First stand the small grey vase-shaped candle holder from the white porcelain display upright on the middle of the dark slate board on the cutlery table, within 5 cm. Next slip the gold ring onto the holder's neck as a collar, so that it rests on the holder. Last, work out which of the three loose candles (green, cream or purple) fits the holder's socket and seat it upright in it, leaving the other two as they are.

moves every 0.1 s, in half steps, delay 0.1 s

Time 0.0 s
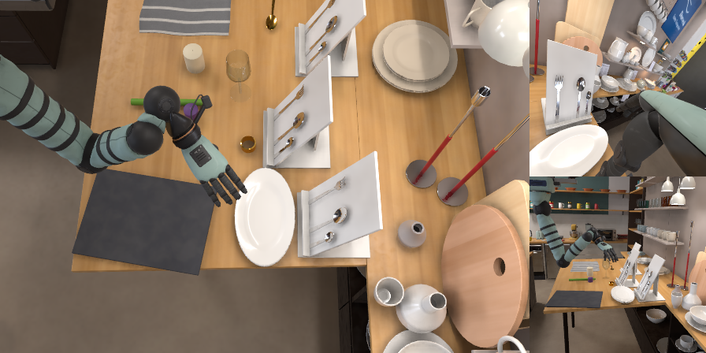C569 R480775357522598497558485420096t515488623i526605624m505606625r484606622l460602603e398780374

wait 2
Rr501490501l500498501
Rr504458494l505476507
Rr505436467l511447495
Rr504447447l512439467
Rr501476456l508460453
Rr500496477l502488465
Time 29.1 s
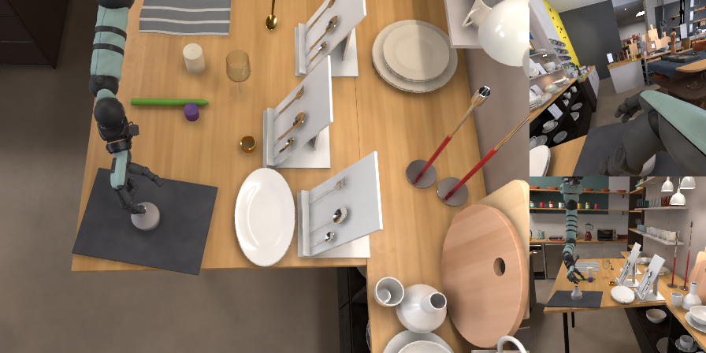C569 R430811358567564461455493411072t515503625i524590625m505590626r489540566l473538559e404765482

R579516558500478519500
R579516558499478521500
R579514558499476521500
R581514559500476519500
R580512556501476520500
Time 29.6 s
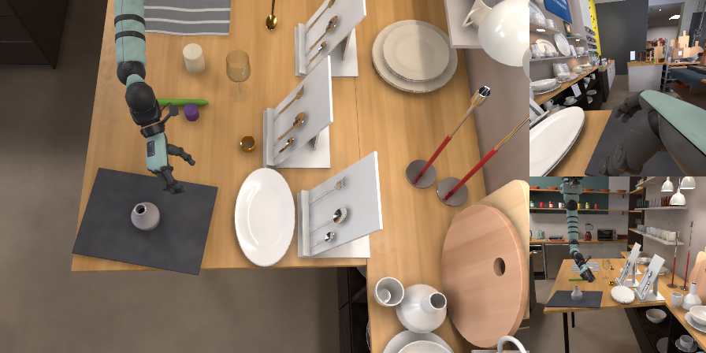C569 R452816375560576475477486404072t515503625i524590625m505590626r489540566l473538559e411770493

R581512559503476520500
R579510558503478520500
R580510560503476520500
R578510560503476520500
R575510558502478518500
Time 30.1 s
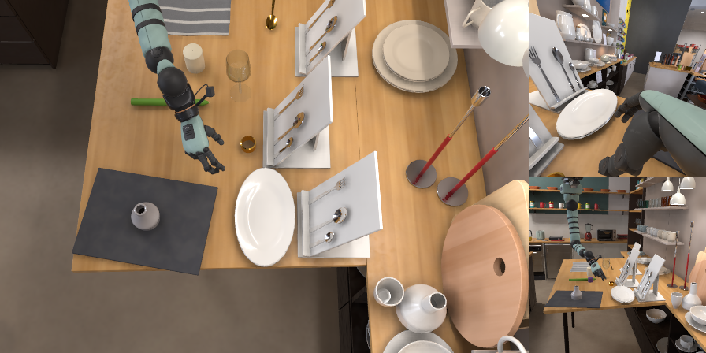C569 R474819392547587489502486401072t515503625i524590625m505590626r489540566l473538559e416771500

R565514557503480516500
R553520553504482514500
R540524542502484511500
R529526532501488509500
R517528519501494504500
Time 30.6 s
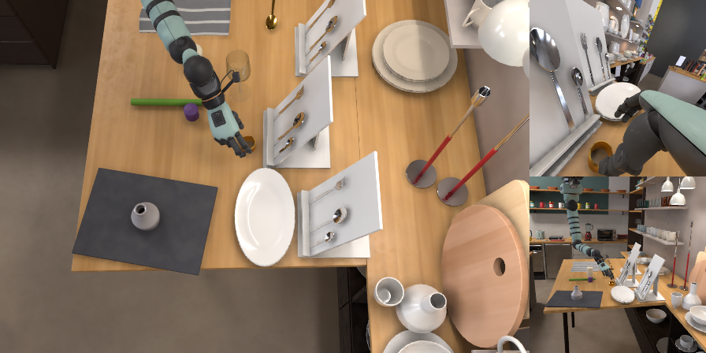C569 R488825406536593498520490403072t515503625i524590625m505590626r489540566l473538559e419772503

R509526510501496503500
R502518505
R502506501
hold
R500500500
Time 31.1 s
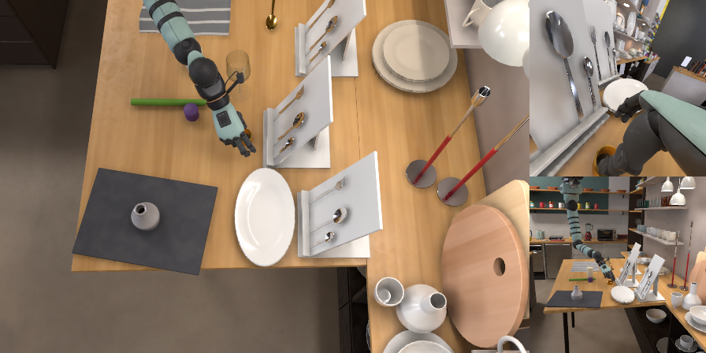C569 R490829408534594500523491403072t515503625i524590625m505590626r489540566l473538559e420772503

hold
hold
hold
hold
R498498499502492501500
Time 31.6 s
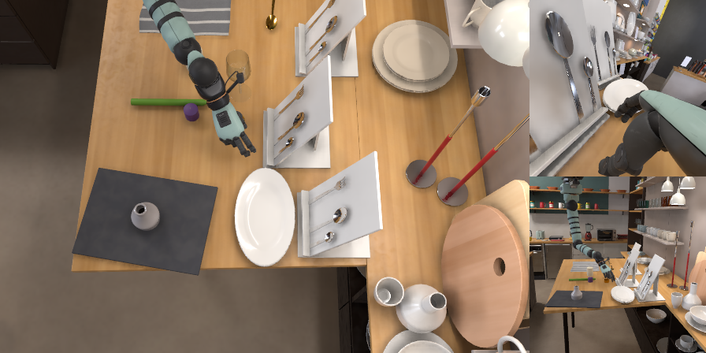C569 R490829408534594500523491403072t515503625i524590625m505590626r489540566l473538559e420772503

R496498501504484501500
R492498504506476502500
R490498509505470504500
R488494511503466503500
R488496517501464503500
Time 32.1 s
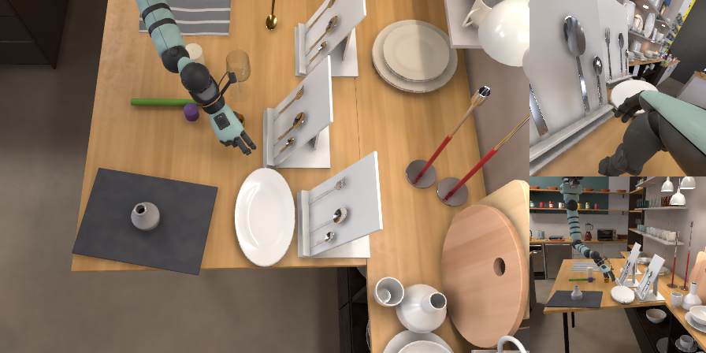C569 R488829410531595509543495410072t515503625i524590625m505590626r489540566l473538559e419771499

R486498521502466501500
R489498524500466500500
R492498527499464497500
R496498530499466496500
R492498527501470496500
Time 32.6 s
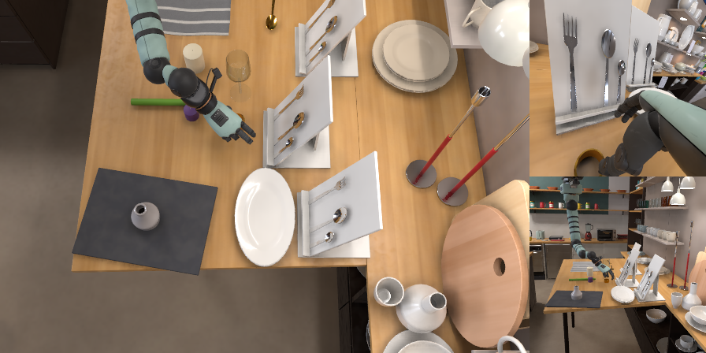C569 R485828417526595518570494429072t515503625i524590625m505590626r489540566l473538559e417769493

R492500527501474496500
R493502521499480496500
R493504519499484497500
R495508515501486498500
R497510509501490498500
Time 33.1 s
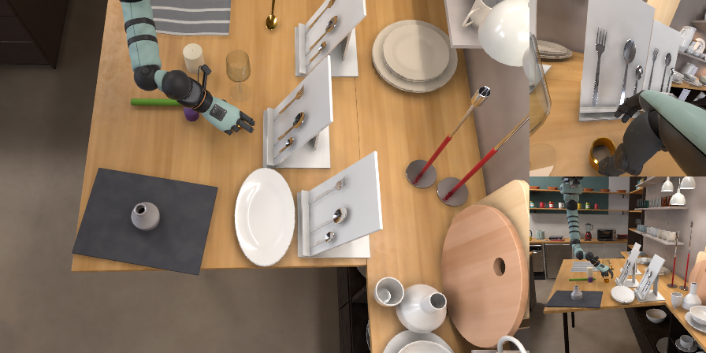C569 R483829423525594523583491445072t515503625i524590625m505590626r489540566l473538559e415768489

R498508506
hold
hold
hold
R497510508t500503500i500497500m500497500
R493522514t500505500i500495500m500495500
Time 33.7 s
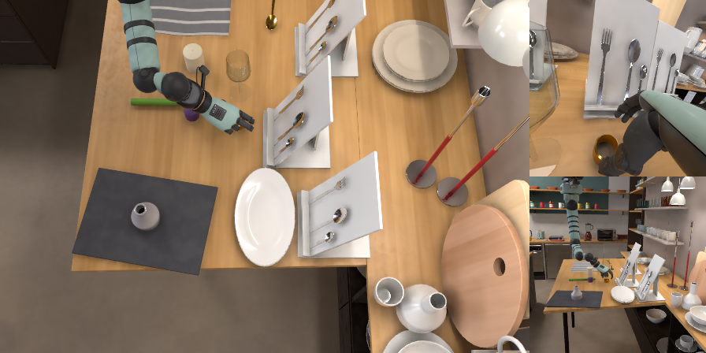C569 R483830424525594524585491447072t515503625i524590625m505590626r489540566l473538559e415768488

R493528513
R498526506t500504500i500495500m500495500
R501522503500498500500t500504500i500495500m500495500
R499522502t500504500i500495500m500495500
Rt500504500i500495500m500495500
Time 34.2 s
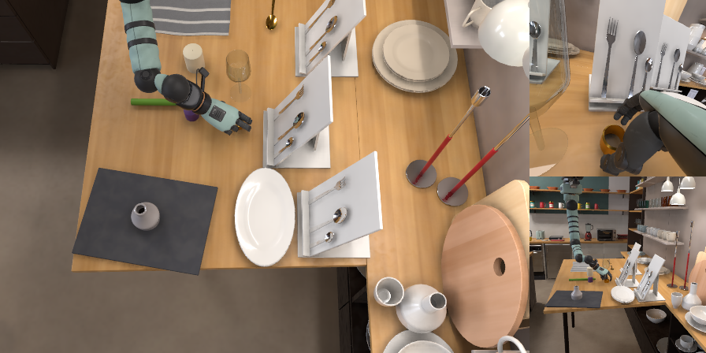C569 R482837427525594524585491448059t515509625i524583625m505583626r489540566l473538559e415768490

R500504500t500504500i500495500m500495500
Rt500504500i500495500m500495500
Rt500504500i500495500m500494500
Rt500504500i500495500m500494500
Rt500504500i499495500m500494500
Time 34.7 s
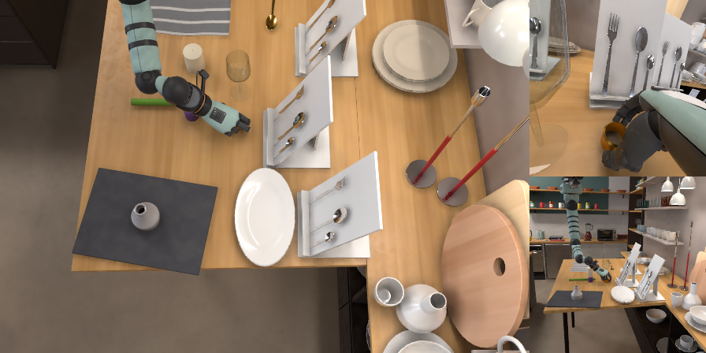C569 R482838427525594524585491448046t515515625i523576625m505576626r489540566l473538559e415768489

Rt500504500i499495500m500494500
Rt499500500i500499500m500499500
Rt500507499i500497499m500497499r500500499
Rt500514498i500495499m500495498r500500497l500500497
Rt501518497i499493498m500492497
Rr500500497
Rt502517497i499491498m500491497r500500497l500500498
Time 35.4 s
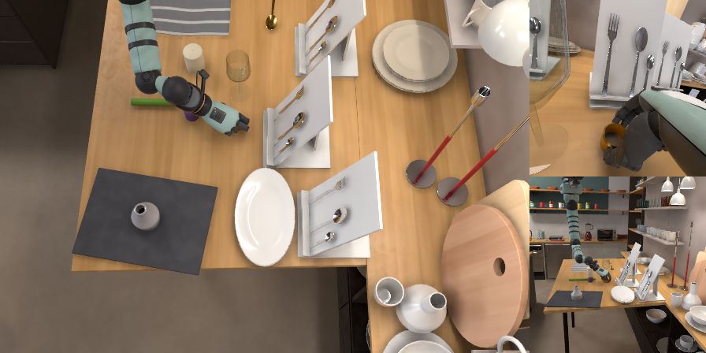C569 R482838427524594524585491448038t515518624i523572625m505571626r489540563l473538557e415768489

Rl500500498
R499496497500502500500r500500497l500500498
R495480490500508500500
R491464478499514502500r500501497l500501498
R484462462499522504500
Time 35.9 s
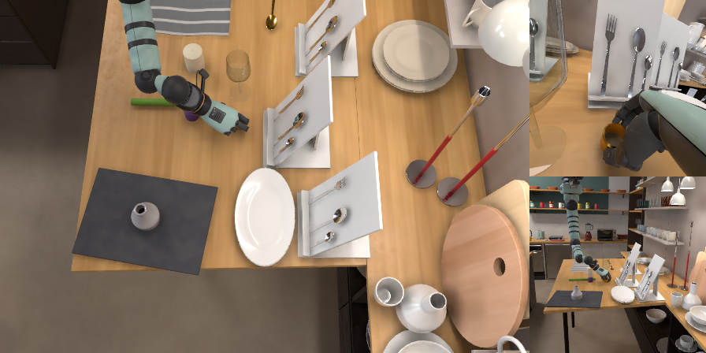C569 R481836426525594523584491446038t515518625i523571625m505570625r489540559l473538554e414768490

R478468450499532502500
R472476448499536502500r500501498l500501498
R468482446499536502500
R464482445498536499500
R462482446498538499500
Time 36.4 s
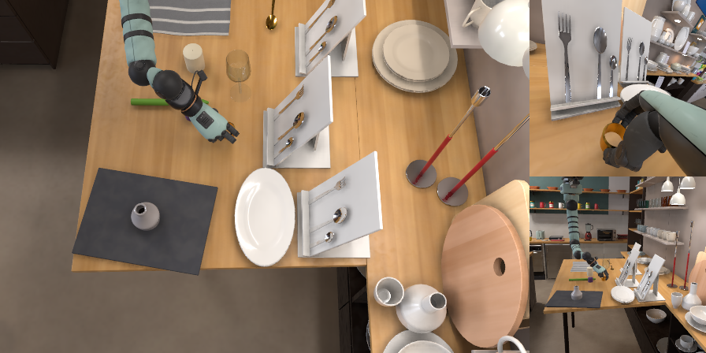C569 R475828413529595515565493424038t515518625i523571625m505570625r488542556l472539552e413770494

R462482446497538501500
R462482446497536501500
R461478444496536501500
R459476443496538501500
R461474444497538501500
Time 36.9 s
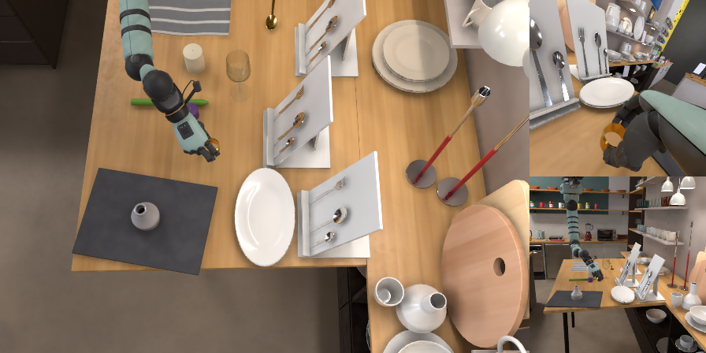C569 R464823397532595503534491406038t515518625i523571625m505570625r488542556l472539551e412771496

R459474443497538501500
R459472443497536501500
R460474445497536501500
R460476445498538499500
R459478447501538498500
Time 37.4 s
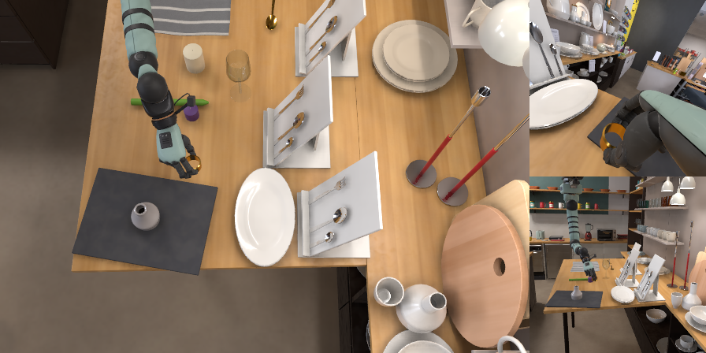C569 R452816381531595490499489401038t515518625i523571625m505570625r488542556l472539551e414769493

R457480447501536498500
R456484446501536498500
R453488447501538498500
R450488448501538498500
R447490451502538501500
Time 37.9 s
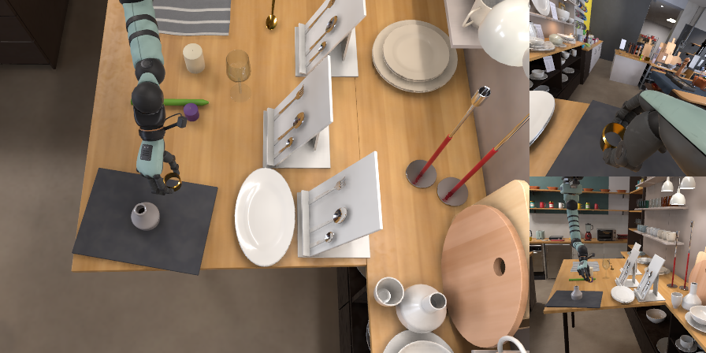C569 R440811366528594480464491407038t515518625i523571625m505570625r488542556l472539551e418765484

R447490453502536501500
R451492459500532500500
R455494467499530502500
R463498478501524503500
R472500484501518503500
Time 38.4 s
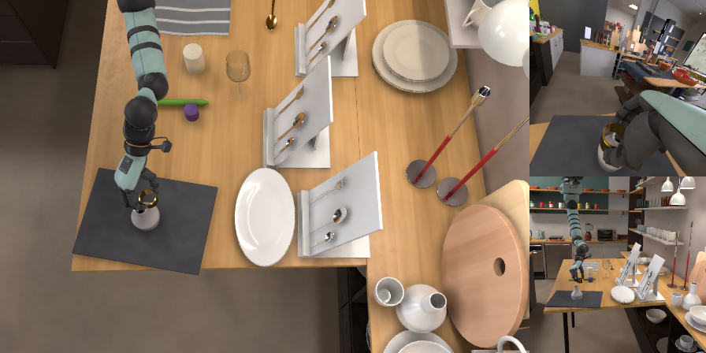C569 R425809354521594472436492423038t515518625i523571625m505570625r488542556l472539551e421757471

R476506489501514503500
R484508492499510502500
R491508497499506502500
R498502499
hold
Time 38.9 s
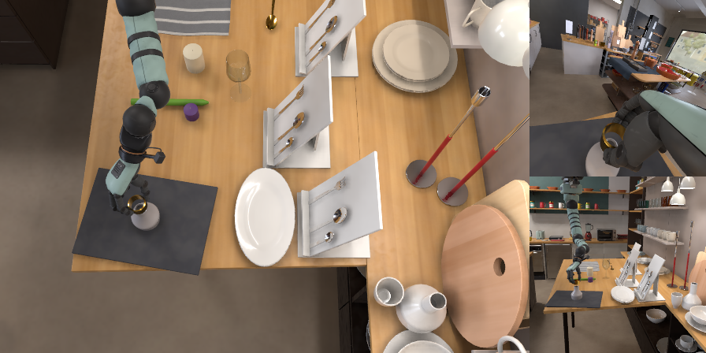C569 R419810351517594470428491432038t515518625i523571625m505570625r488542556l472539551e422753466

hold
R500508500
R501516498501500498500
R499518497
R499516497501500498500
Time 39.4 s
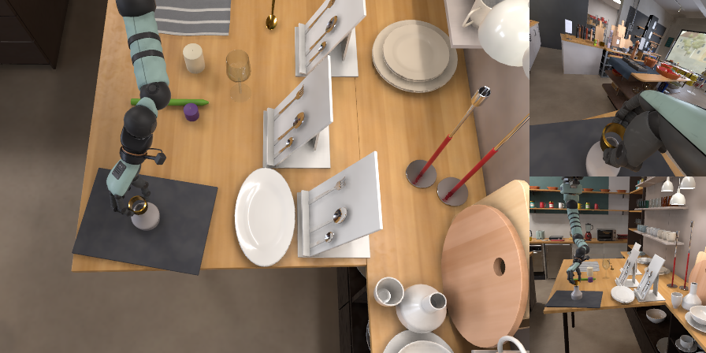C569 R419812351517594471427492432038t515518625i523571625m505570625r488542556l472539551e422753465

R500514500
R500510500
R500508500
R498506499
hold
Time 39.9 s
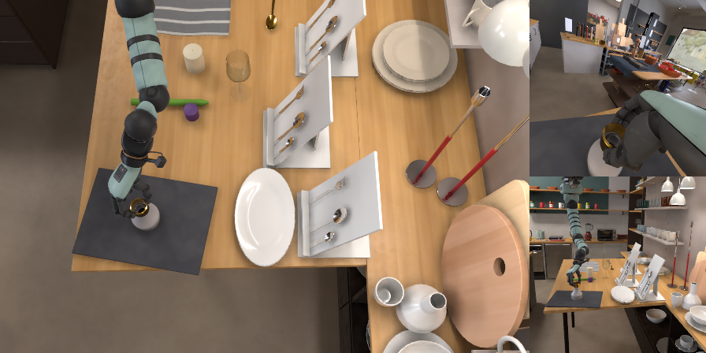C569 R419815351518594471427492432038t515518625i523571625m505570625r488542556l472539551e422752464

hold
R497504501502484501500
R497506501502470501500
R497506503500464500500
R500502500500462500500
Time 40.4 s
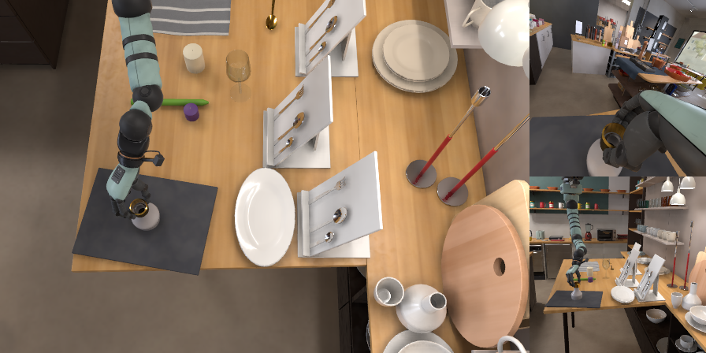C569 R419816351520594474436493424038t516518625i523571625m505570625r488542556l472539551e419754466

R499500497500462500500
R499498496501462498500
R498500499501460498500
R501500498498460499500
R501500498498462499500
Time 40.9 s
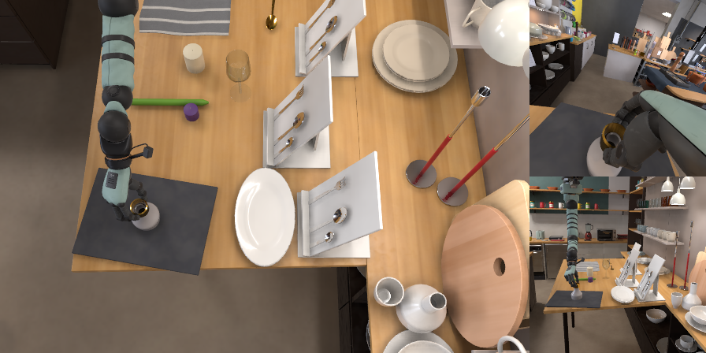C569 R419816351528594483467493406038t516518625i523571625m505570625r488542556l472539551e409756467

R501500498501468498500
R498500499501490498500
R499498502501512498500
R502500505501522498500
R499500502500522500500
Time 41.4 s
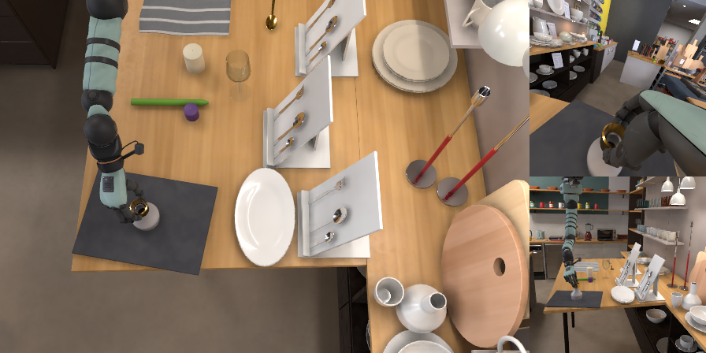C569 R419816351531594487482493402038t516518625i523571625m505570625r488542556l472539551e405754465

R502502501500514500500
Rt501518496i500493499m500493498r500501500l500501499
R500498500
R500498500
hold
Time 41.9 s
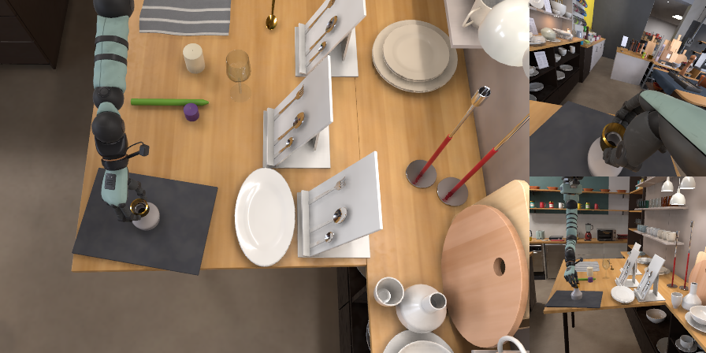C569 R419816351530594484472493404038t516518624i523571625m505571625r488543556l472540551e408756467

R499504497
R497506497499500497500
R498508499
R500510500499500497500
R500510500
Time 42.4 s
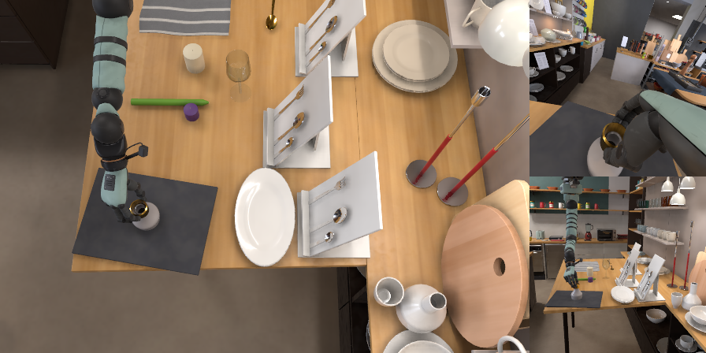C569 R419818351531594484471493404038t515519624i523572625m505571625r488543556l472540550e407755467

R498510499
R500512500
R500512500
R500512500
R500512500
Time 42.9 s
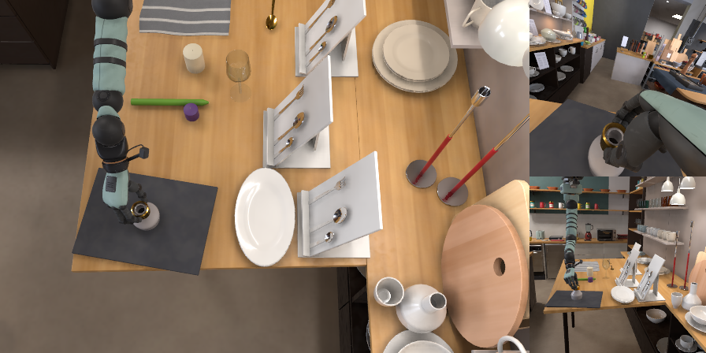C569 R419821350532593483471493404038t515518624i523572625m505571625r488543556l472540550e407755466

R500510500
R500510500
R500512500
R500498500
hold
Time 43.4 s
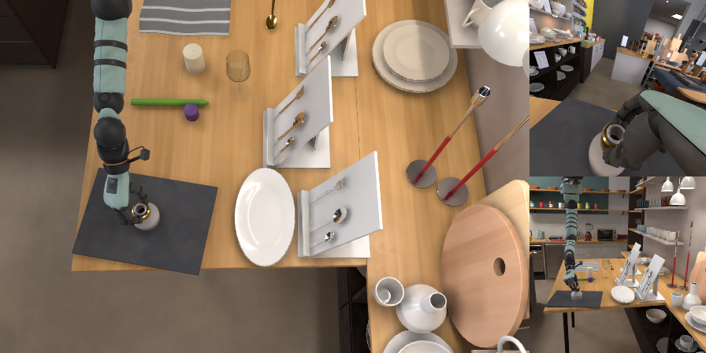C569 R419823350532593483471492405038t517518624i523571625m505570625r488543556l472540550e407754465

hold
hold
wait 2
Rt500510499i500495499m500495499
Rt500502500i500499500m500499500
Rt500499500i500501500m500501500
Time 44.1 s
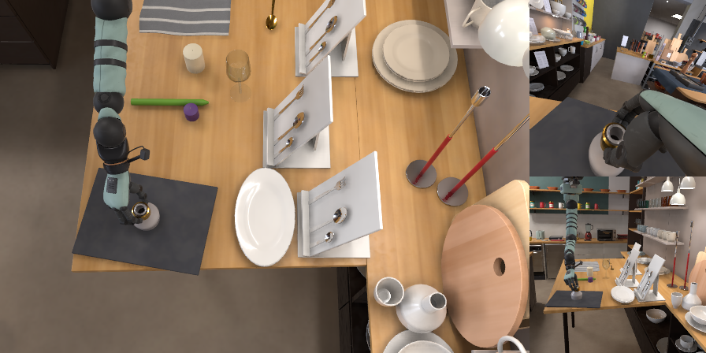C569 R419823350532593483471493404038t515518624i523572625m505571625r488543556l472540550e407754465

hold
Rt500500499i500501500m500501500
Rt500499500i500501500m500501500
Rt500496500i500504500m500504500
Rt500493500i501509500m500510500r500498504l500498504
Rt500493500i501509500m500510500r500497506l500499504
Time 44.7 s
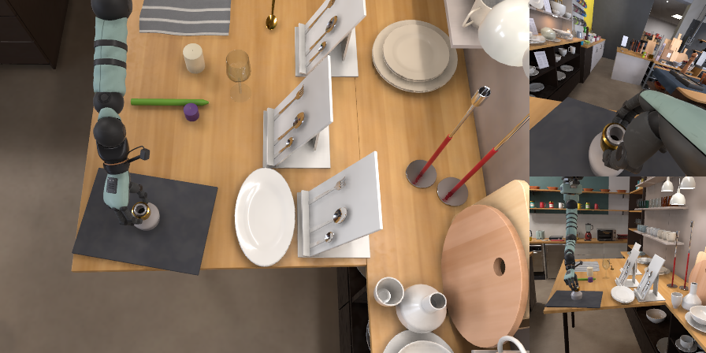C569 R419822350532593483471493404044t515515624i523574626m505573626r488543556l472540550e407754465

Rt500497500r500497507l500499505
Rr500499506l500499505
Rr500500504
Rl500499503
Rr500500501
